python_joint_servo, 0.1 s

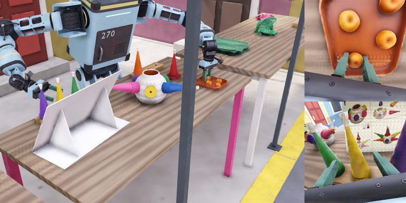R joints 117 127 -141 106 3 48 -133, 251 -491 103, 83 52 -21, 53 -85 -2, 84. L joints 88 54 -87 83 -101 75 25, 517 382 23, -1 1 -100, -10 -100 -1, 31. Torso joints 462. Base. Camera 1599 -1102 797, -65 61 -46, 68 73 0
right.servo_j([2.045, 2.222, -2.452, 1.854, 0.053, 0.831, -2.328])
right.gripper.move(0.084)
left.servo_j([1.533, 0.937, -1.521, 1.442, -1.767, 1.304, 0.429])
left.gripper.move(0.031)
torso.move(0.462)
base.move(0.000, 0.000, 0.000)

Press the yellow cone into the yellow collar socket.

left.servo_j([1.531, 0.936, -1.522, 1.441, -1.768, 1.301, 0.428])
left.gripper.move(0.029)
